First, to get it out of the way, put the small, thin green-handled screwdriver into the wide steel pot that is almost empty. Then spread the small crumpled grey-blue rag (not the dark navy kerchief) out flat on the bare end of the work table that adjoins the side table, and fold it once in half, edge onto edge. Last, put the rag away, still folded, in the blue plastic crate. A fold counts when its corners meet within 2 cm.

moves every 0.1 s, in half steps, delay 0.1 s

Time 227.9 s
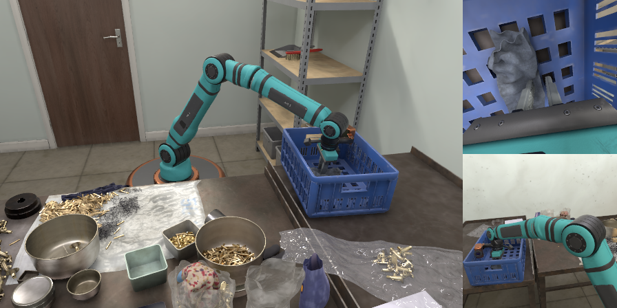C527 R597678558498597523489477597023

R498448490
R496442487496502500500
R495432479480508499500
R491426473467520499500
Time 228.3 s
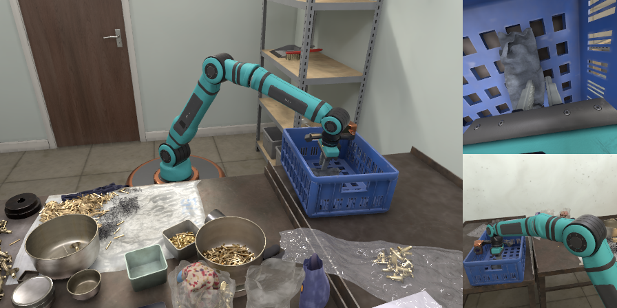C527 R597672556498597522490478597024

R489424474462540499500
R485434477466560501500
R487450482479580503500
R488466489488590501500
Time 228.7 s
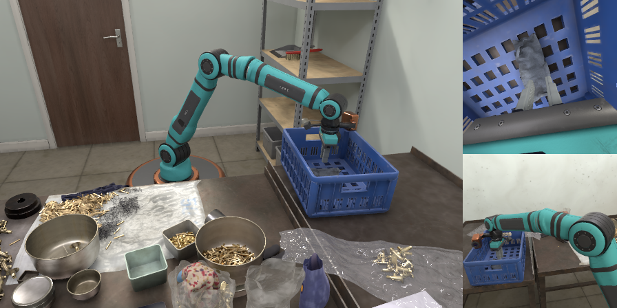C527 R596660551500600503513497599024

R490474493496596500500
R490478497498596499500
R490480497498586499500
R492484498500572500500
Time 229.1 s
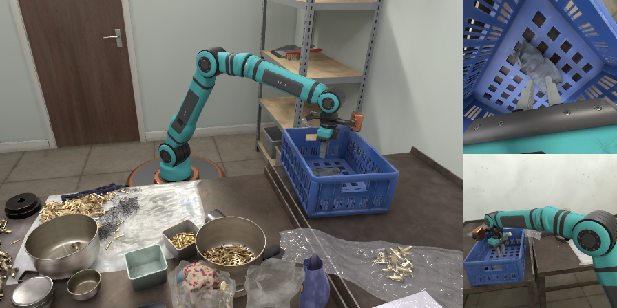C527 R594656550500600500556500583024

R494488499500546500500
R496492500500524500500
hold
hold
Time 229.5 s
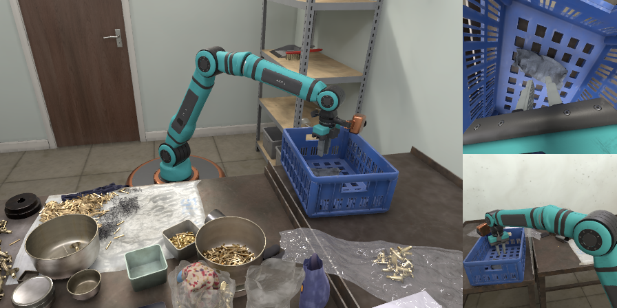C527 R594654550500600500580500560024

hold
R495514497499524502483
R492532494498548504500
R489550490498572504500
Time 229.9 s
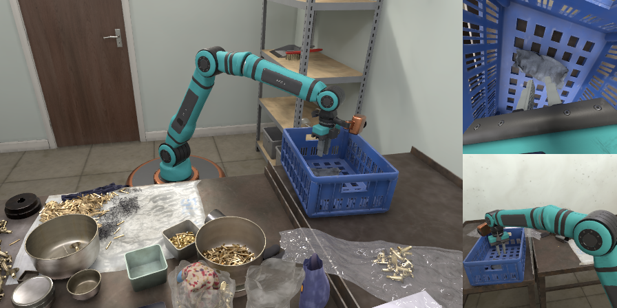C527 R593656549499600500586501551003

R490558488498578504500
R491560491498562504500
R492562494499538502500
R495564497
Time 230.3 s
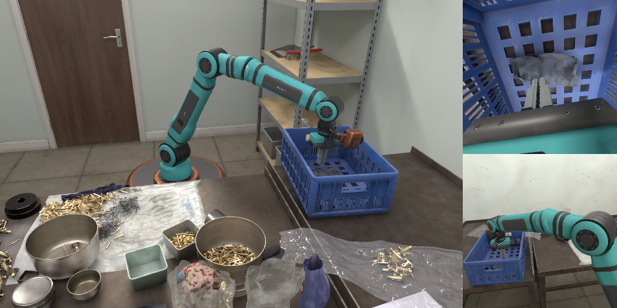C527 R592665547497600500598503519003

R496566500498506499500
R497562501
R497554501
R497534501
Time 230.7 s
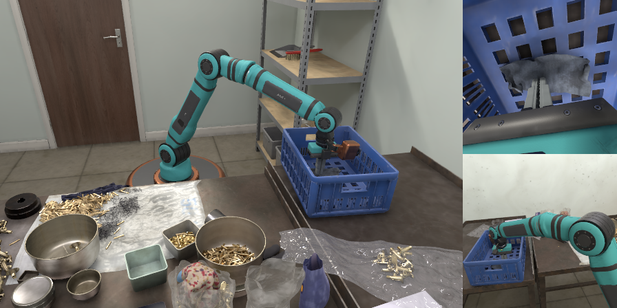C527 R592676547497600500599503514003

R497516501
hold
hold
hold
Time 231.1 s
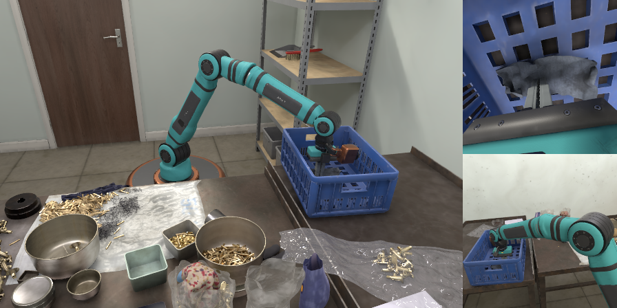C527 R592679547498600500599502514003

hold
R472502497501500498540
R449502494502500496540
R447502493501500498540
R465502498501500498540
R487502500500500500523
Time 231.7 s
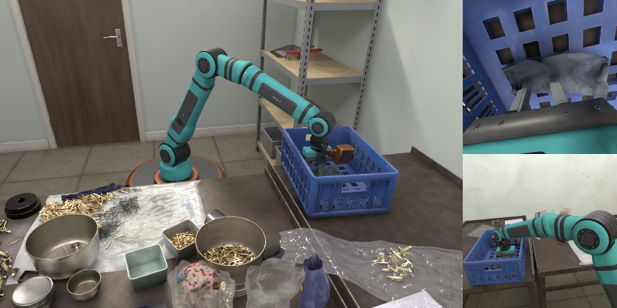C527 R586679546499600500599501514045

hold
hold
hold
hold
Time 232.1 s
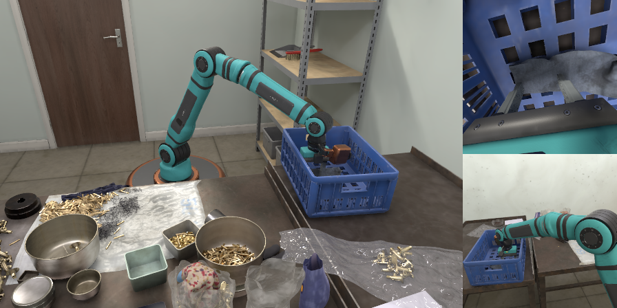C527 R585679546500600500599500514068

hold
hold
R497480501
R497460501
R499438502
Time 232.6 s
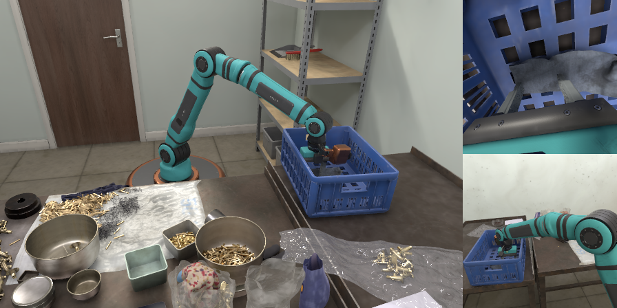C527 R585678546500600500599500514068

R503426504
R511420505
R517420506500502500500
R524422506500504500500
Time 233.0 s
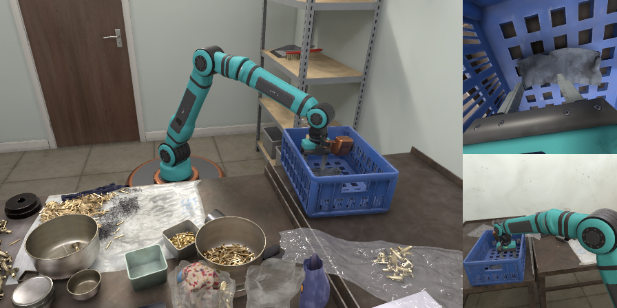C527 R585669546499600500599501514068

R526432506501506498500
R520452506
hold
hold
